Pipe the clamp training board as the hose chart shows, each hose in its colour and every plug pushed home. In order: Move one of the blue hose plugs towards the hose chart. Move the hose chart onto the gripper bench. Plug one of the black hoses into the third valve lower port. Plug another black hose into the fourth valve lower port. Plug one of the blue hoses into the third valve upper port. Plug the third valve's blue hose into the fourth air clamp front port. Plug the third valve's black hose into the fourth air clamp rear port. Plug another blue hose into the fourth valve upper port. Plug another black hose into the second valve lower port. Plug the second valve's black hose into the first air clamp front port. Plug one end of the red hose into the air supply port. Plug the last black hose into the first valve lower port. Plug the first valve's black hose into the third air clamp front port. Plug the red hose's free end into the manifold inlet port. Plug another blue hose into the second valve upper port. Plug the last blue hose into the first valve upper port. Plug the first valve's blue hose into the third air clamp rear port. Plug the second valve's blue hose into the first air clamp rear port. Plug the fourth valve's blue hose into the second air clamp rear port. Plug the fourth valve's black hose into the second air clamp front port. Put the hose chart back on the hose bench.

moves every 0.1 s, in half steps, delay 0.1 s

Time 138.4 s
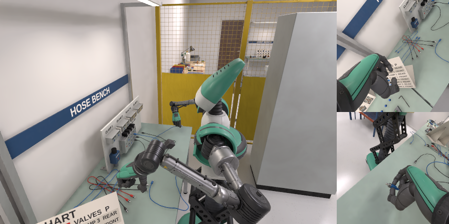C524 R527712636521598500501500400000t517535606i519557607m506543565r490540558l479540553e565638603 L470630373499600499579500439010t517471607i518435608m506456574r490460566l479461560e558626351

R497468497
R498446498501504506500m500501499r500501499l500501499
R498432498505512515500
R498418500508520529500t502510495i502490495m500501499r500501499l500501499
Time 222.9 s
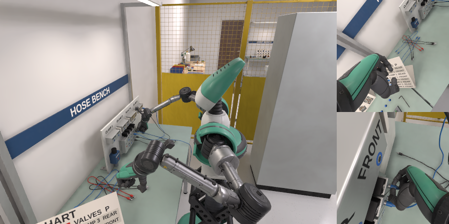C524 R434700592440575472523550584000t516535606i518556608m507545563r490543556l478542551e535620595 L469630373500600499579500439010t517471607i518435608m506456574r490460566l479461560e559626351

hold
Ri505481486
hold
hold
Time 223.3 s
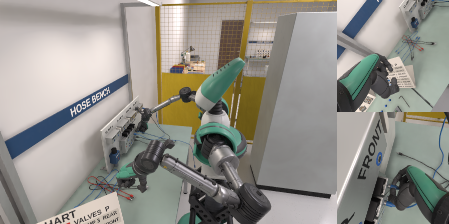C524 R434700592440575472523550584000t516535606i518556609m507545563r490543556l478542551e535620595 L469630373500600499579500439010t517471607i518435608m506456574r490460566l479461560e559626351

hold
hold
hold
hold
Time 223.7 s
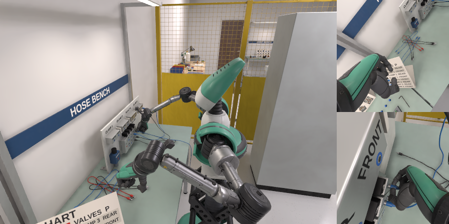C524 R434700592440575472523550584000t516535606i518556609m507545563r490543556l478542551e535620595 L469630373500600499579500439010t517471607i518435608m506456574r490460566l479461560e559626351

hold
hold
hold
hold
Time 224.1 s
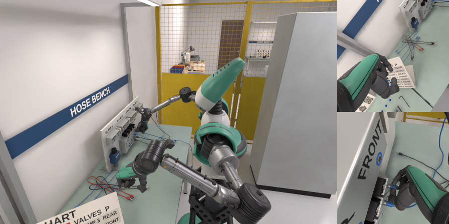C524 R434700592440575472523550584000t516535606i518556609m507545563r490543556l478542551e535620595 L469630373500600499579500439010t517471607i518435608m506456574r490460566l479461560e559626351

hold
Rt502518488i504481485
hold
hold
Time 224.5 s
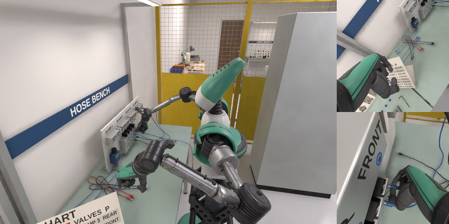C524 R434700592440575472523550584000t516536606i519556609m507545563r490543556l478542551e535620595 L469630373500600499579500439010t517471607i518435608m506456574r490460566l479461560e559626351

hold
R504496499
hold
hold
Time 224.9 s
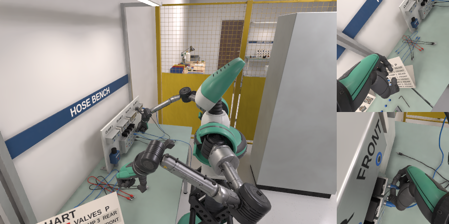C524 R434700592440575472523550584000t516536606i519556609m507545563r490543556l478542551e535620595 L469630373500600499579500439010t517471607i518435608m506456574r490460566l479461560e559626351

hold
hold
hold
hold
